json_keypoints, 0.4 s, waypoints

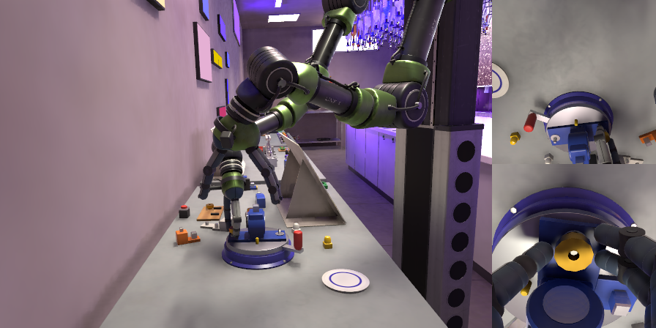R 565 76 73, 0 1 -100, -5 -100 -1, 33, tips 0 -26 146, 12 24 147, -12 24 147. L 601 320 233, 0 0 -100, 86 -50 0, 126, tips 0 75 145, 12 -74 147, -12 -74 147. Base. Camera 743 989 415, -23 -96 -18, -97 24 -4
{"right": {"points": [565.1, 75.3, 192.8, 566.7, 102.1, 73.0, 564.2, 49.7, 72.7], "thumb": [0.0, -25.6, 145.9], "index": [11.5, 24.2, 147.1], "middle": [-11.5, 24.0, 146.8]}, "left": {"points": [600.8, 320.3, 352.9, 663.7, 283.5, 232.8, 537.5, 357.1, 233.0], "thumb": [0.0, 75.2, 145.4], "index": [11.5, -74.1, 146.5], "middle": [-11.5, -74.1, 146.5]}, "base": [0.0, 0.0, 0.000]}

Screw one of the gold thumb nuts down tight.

{"right": {"points": [564.8, 75.7, 193.5, 560.0, 102.3, 73.7, 570.5, 51.0, 73.3], "thumb": [0.0, -25.7, 145.8], "index": [11.5, 23.7, 147.0], "middle": [-11.5, 24.1, 146.7]}, "left": {"points": [600.6, 320.3, 353.0, 663.5, 283.5, 232.9, 537.3, 357.1, 233.1]}, "base": [0.1, 0.0, 0.000]}
